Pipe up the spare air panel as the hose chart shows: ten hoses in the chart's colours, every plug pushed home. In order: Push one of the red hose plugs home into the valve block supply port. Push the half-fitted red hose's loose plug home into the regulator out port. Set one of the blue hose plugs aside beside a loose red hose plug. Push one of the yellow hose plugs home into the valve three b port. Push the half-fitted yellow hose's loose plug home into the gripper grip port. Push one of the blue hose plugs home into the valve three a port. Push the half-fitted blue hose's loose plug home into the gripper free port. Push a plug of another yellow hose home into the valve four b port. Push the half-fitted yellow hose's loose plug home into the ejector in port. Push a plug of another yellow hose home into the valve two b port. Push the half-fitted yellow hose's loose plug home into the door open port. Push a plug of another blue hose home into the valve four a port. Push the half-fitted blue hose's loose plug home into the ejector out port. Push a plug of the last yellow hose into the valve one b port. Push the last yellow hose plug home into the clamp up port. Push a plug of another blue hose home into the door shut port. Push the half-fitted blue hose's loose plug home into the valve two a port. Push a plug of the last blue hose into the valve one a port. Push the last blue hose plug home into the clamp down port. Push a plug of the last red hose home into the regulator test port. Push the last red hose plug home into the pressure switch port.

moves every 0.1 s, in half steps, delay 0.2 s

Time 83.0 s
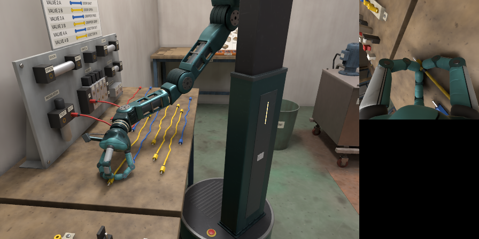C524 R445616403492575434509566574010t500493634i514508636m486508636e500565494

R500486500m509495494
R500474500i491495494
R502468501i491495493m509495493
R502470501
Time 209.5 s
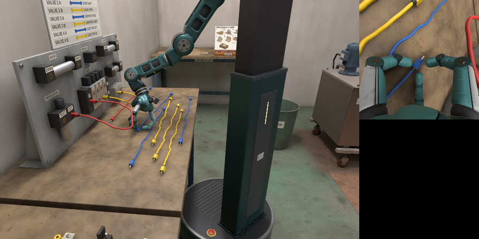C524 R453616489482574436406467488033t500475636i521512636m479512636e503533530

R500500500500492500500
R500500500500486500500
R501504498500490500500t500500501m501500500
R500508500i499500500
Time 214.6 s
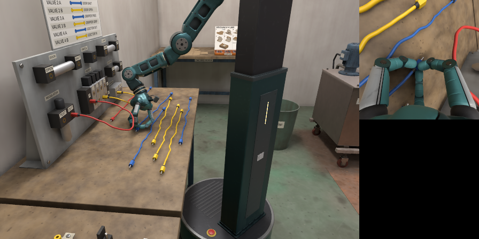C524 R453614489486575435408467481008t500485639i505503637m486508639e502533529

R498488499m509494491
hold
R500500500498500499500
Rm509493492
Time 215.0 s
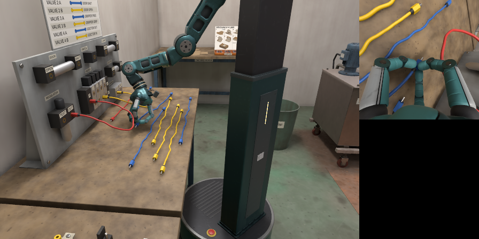C524 R453609489486575435408467481008t500485639i505503637m486508638e505535530

hold
Rm509493492
Rm509493492
Rm509493492
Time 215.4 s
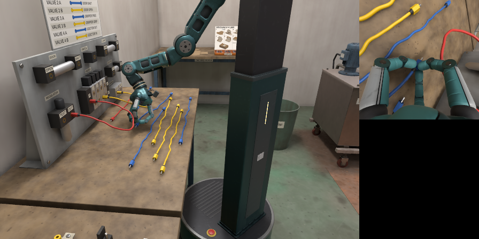C524 R453609489486574435408467481008t500485639i505503637m486508638e505535530

Rm509493492
Rm509493492
R502494501500502500500m509493492
R503490503497506501500m509493492
R506492507492514503500m509493492
R507496509487520505500i497499498m509493492
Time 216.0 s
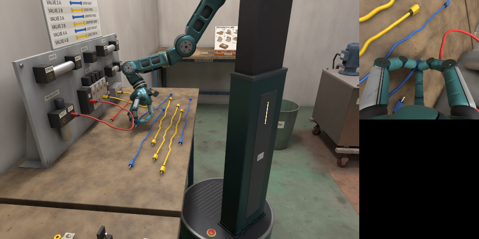C524 R453608489486574435407467483008t500485639i505503637m486508638e506535530

R510504513484526508500m509493492
R511506515484530508500m509493492
R506498518486532507500t500508494i497499499m509493492
R498486521490532509500m509493492
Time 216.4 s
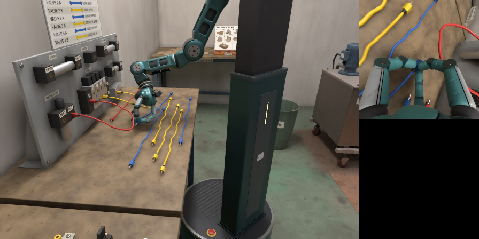C524 R454608491471567431408462502009t500485639i505503637m486508638e515540533

R486468524497532507500m509493492
R475450529502530505500m509493493
R465434531511530505500m509493493
R462430530517528505500m509493493
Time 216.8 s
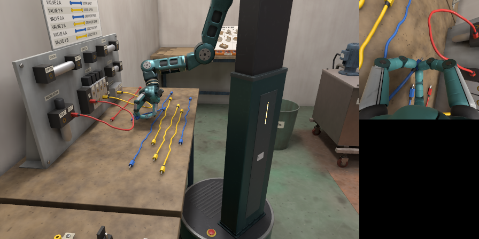C524 R452602497452561437413458525009t500485639i505503637m486508638e528544535

R463440526518528503500i497499499m509492492
R465454527518528503500i497499499m509493492
R466466525517530505500m509493492
R468474524517530507500m509493492
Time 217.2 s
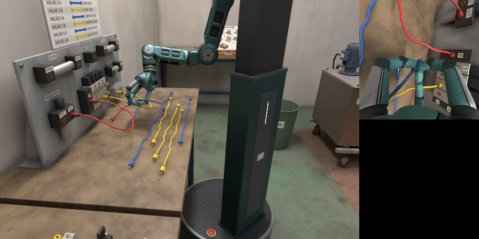C524 R444589504439566457421451538009t500485639i505503637m486508638e531545535

R470478524516532509500m509493492
R471482523516532509500i497499499m509493493
R471484523514532508500i497499499m509493493
R473482523513532510500m509493492
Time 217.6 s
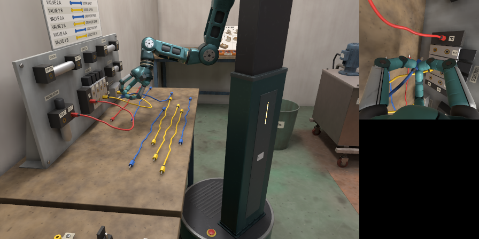C524 R436583510428567482434442548009t500485639i505503637m486508638e531545534

R475484524513532510500i497499499m509492492
R477488525513532510500i497499499m509493492
R478490526513532510500i497499499m509493492
R479492524512530512500i497499499m509493493
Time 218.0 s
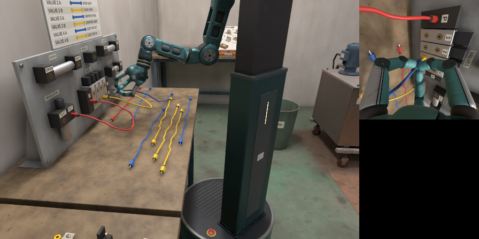C524 R430580516422562507451433556009t500485639i505503637m486508638e531545532

R476492520512528512500i497499499m509493493
R472494516511524511500i497499499m509492492
R467500512507518509500i497499499m509493492
R466506510504512506500i497499499m509493492
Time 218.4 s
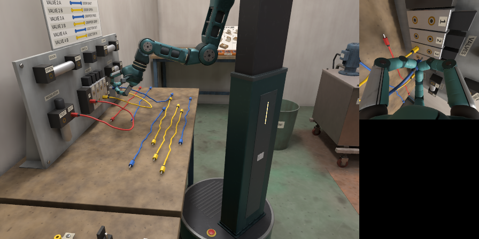C524 R425578521421554530470424558009t500485639i505503637m486508638e529544530

R472506506503506503500i497499499m509493492
R481506505i497499499m509493493
Ri497499499m509493493
Ri497499499m509493493
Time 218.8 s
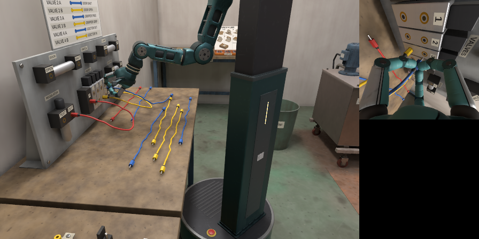C524 R418579523422549538478421557009t500485639i505503637m486508638e524543528

R500500500i497499499m509493492
Ri497499499m509493492
R500500500i497499499m509493492
Ri497499499m509493492
Ri497499499m509493493
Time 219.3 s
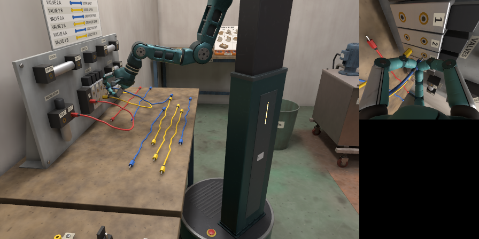C524 R418579523422549537478421558009t500485639i505503637m486508638e523542528

Ri497499499m509493493
Ri497499499m509493492
Ri497499499m509493492
Ri497499499m509493492
Ri497499499m509493492
Ri497499499m509493492
Ri497499499m509493493
Ri497499499m509493493
Ri497499499m509493492
Ri497499499m509493492
Ri497499499m509493492
Ri497499499m509493492
Ri497499499m509493493
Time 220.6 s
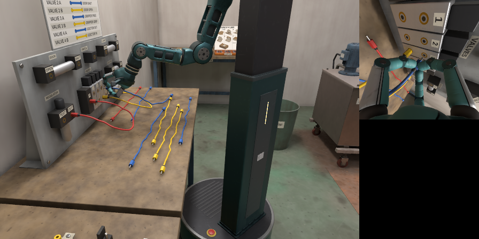C524 R418579523422550537478421558008t500485639i505503637m486508638e523542528

Ri497499499m509493493
Ri497499499m509493492
Ri497499499m509493492
Ri497499499m509493492
Ri497499499m509493492
Ri497499499m509493493
Ri497499499m509493493
Ri497499499m509493492
Ri497499499m509492492
Ri497499499m509493492
Ri497499499m509493492
Ri497499499m509493492
Ri497499499m509493493
Ri497499499m509493493
Ri497499499m509493492
Ri497499499m509492492
Ri497499499m509493492
Ri497499499m509493492
Ri497499499m509493492
Ri497499499m509493493
Ri497499499m509493493
Ri497499499m509493492
Ri497499499m509492492
Ri497499499m509493492
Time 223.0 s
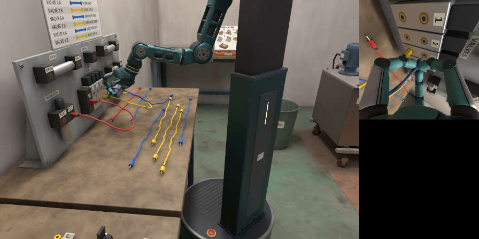C524 R418579523422550537478421558008t500485639i505503637m486508638e523542528

Ri497499499m509493492
Ri497499499m509493492
Ri497499499m509493493
Ri497499499m509493493
R497500497501500498500i497499499m509493492
R495498491500498496500i497499499m509492492
R493498491i497499499m509493492
R493498495i497499499m509493492
R496500500i497499499m509493492
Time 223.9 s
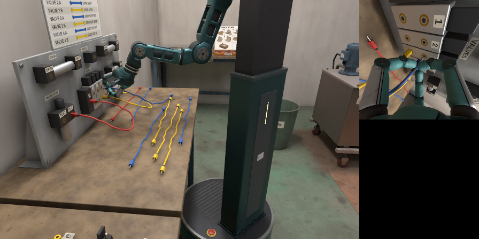C524 R417579523422551537476422557008t500485639i505503637m486508638e522542528

R496500505i497499499m509493493
R496502505i497499499m509493493
R496502505i497499499m509493492
R496502505i497499499m509492492
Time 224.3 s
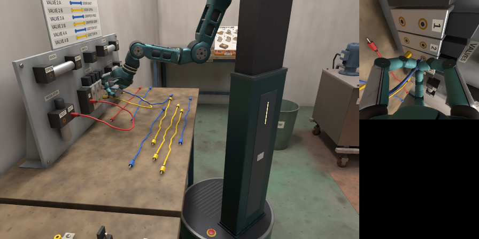C524 R416579522422551537476422557008t500485639i505503637m486508638e520541527

R498502506i497499499m509493492
R497500503i497499499m509493493
R495500502501500503500i497499499m509493492
R495498502502498505500i497499499m509492492
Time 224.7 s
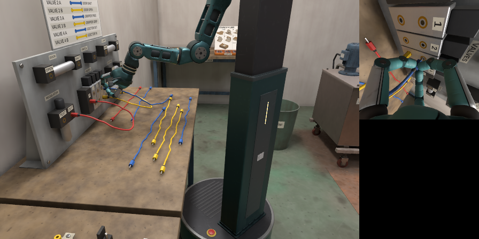C524 R415579523422551537476422557008t500485639i505503637m486508638e520541528

R495498502501496507500i496499499m510492491
R494500500501494509500t500509494i496498499m511491491
R494498500501494509500t500509493m511491490
R493498501501496507500m511491490
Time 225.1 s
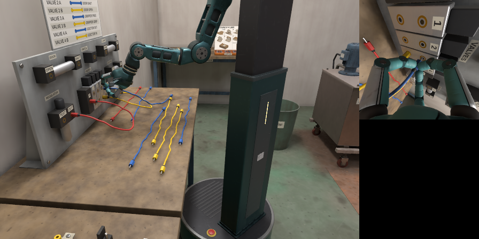C524 R415579523420549536477421556008t500485638i505503637m486508638e521542528

Ri496499498m511491490
Ri496499498m511491490
Rm511490490
Rm511490490
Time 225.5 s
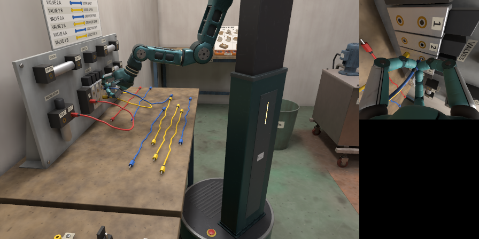C524 R415579523417545534479419555008t500485638i505503637m486508638e523542528

Rm511491490
Rm511491490
Rm511491491
R496498500t500511493i495498498m512490489
R500498500t500511492i494498498m513489488
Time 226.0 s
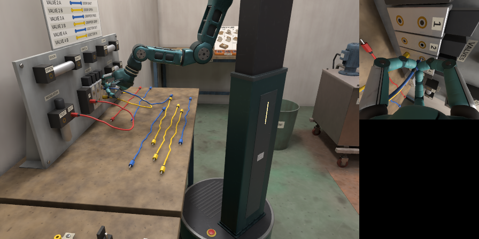C524 R415579523417545534479419555008t500485638i505503637m486508637e523542528

R504500500i494498498m513489488
R514500497i495498498m513489488
R521500496t500509494i496499498m510491491
R520498498i496499498m510491491
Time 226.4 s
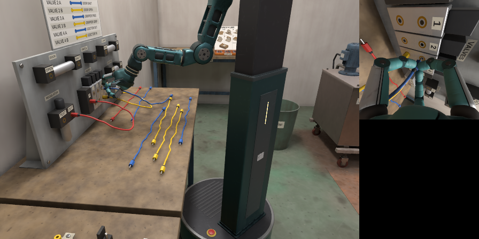C524 R416579523417545534479419555008t500485638i505503637m486508637e524543529

R513500499i496499498m510491491
R503500499i496499498m510491491
R494500500m510491491
R493500501m510491491
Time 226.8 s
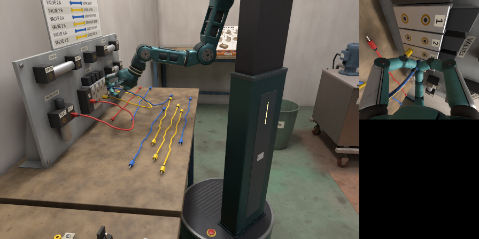C524 R419579523417544534479419555008t500485638i505503637m486508637e527544529

R495500502m510491491
Rm510491491
Rm510491491
Rm510491491
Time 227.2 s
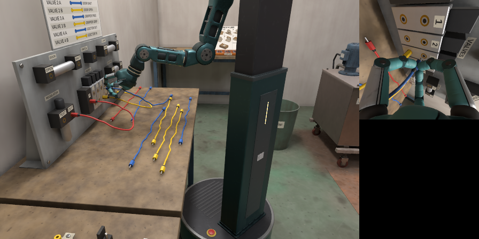C524 R418579523417544534479419555008t500485638i505503637m486508638e526543529

Rm510491491
Rm510491491
Ri496499499m510491491
Ri496499499m510491491
Ri496499498m510491490
Ri496499498m511491490
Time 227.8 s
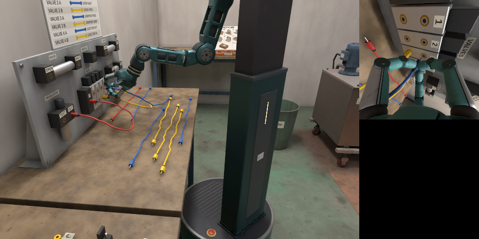C524 R418579523417545534479419555008t500485638i505503637m486508638e526543529

R495498496i496499498m511491490
R492496492497500501500i496499498m511491490
R492496494m511491491
R492498499i496499498m511491490
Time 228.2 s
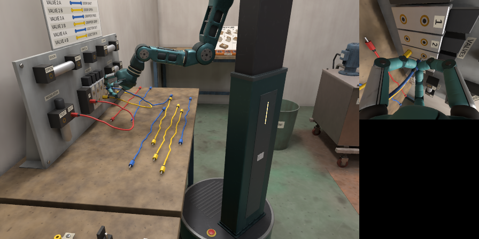C524 R418579523417545534479419555008t500485638i505503637m486508638e526543529

R493500501i496499498m511491490
R494500504i496499498m511491490
R496500505i496499499m511491491
R498502506i496499499m511491491
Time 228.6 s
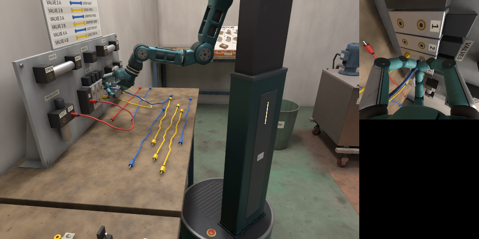C524 R416579522417544533480420556008t500485638i505503637m486508638e524543528

R498502506i496499498m511491490
Ri496499498m511490490
R497500503i496499498m511490490
R495500502i496499498m511491490
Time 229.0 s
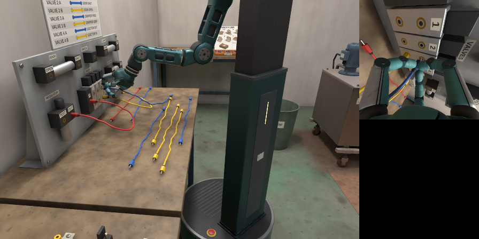C524 R415579523417545533479420556008t500485638i505503637m486508638e524543529

R496500500i496499498m511491490
R496500498m511491490
R496500498t500510493i496499499m511490490
R496500498t500511492i495499498m512490489
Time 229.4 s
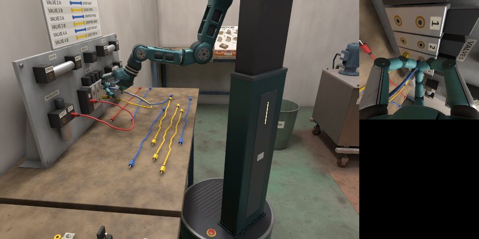C524 R415579523417544533480420556008t500485638i505503637m486508638e523543529

Ri495498498m513489488
Ri494498498m513489488
Ri494498498m513488488
Ri495498498m513488488
Ri495498498m513488487
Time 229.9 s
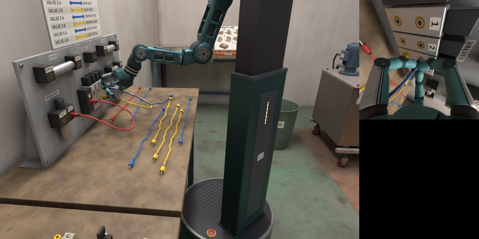C524 R414579523417544533480420556008t500485638i505503637m486508638e523542529

R494502498i495498498m513488487
R494502500i495498498m513488487
R491500501t499512491i495498498m513488487
R487502501i495498498m513488487
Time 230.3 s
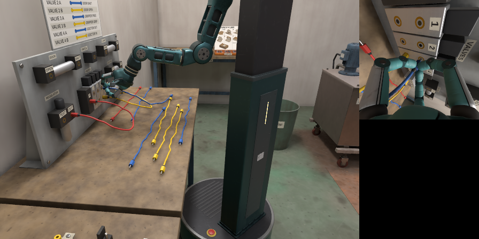C524 R414579523417544533480420556008t500485638i505503637m486508638e523542529

R485502500i495498498m513488487
R485500500i495498498m513488487
Ri495498498m513488487
Ri495498498m513488487
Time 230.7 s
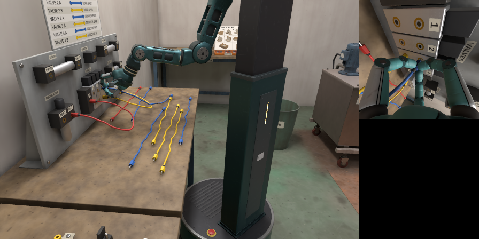C524 R413579523417545533480420556008t500485638i505503637m486508637e522542528

R491500501i495498498m513488487
Ri495498498m513488487
Ri495498498m513488487
Ri495498498m513488487
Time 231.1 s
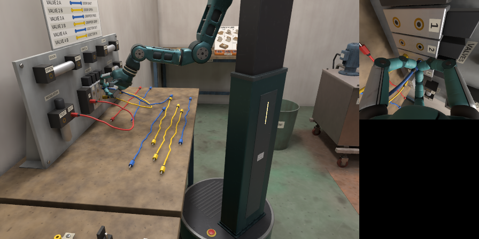C524 R413579523417545533479420556008t500485638i505503637m486508637e521542528

Rt500509494i496499499m511491491
Rt500503498i499500500m504497498
R494500500t500499500i501500500m499500500
R500500500501500503500t500498500i501501500m499501500
R506502500t500497500i502501500m498501500
R514506502500500504500t500497500i503502500m498501500
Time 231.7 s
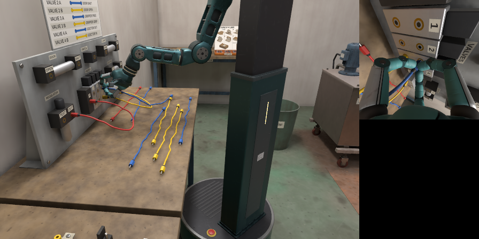C524 R413579523417544533480420556009t500484638i505503637m485509638e521542528

R520506504500500506500t500495500i506504500m496503500
R518506503500500504500t500498499i510506500m497502499
R510506502t500501499m499501499
R504504502i505503500m502499499
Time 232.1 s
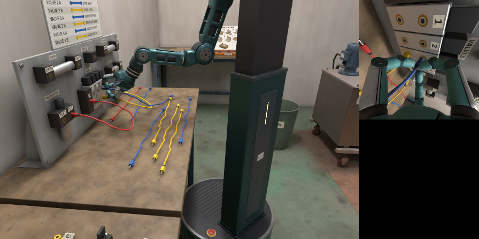C524 R416580524415541534483419556018t500480638i509505637m482510637e525543529

Rt500502499m503498500
hold
hold
hold
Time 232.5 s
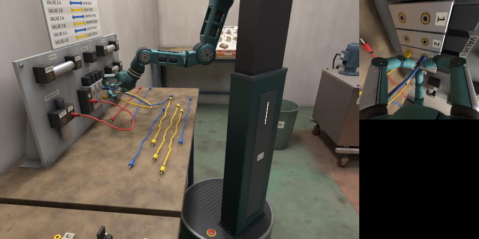C524 R417580524415541534483419556021t500482637i516509637m483510637e527544529

Rt500505500i496497500m504497500
hold
Rt500502500i498499500m502499500
Rt500504497i494497496m506496496
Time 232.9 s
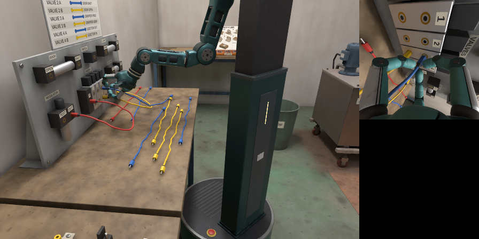C524 R417580524415541534483419556016t500484637i514508637m486508637e527544529

R500500500t500501500i499499500m501499500
Rt500503498i495497497m505497497
R498498499t500505497i493496496m508496495
R494498500m507496495
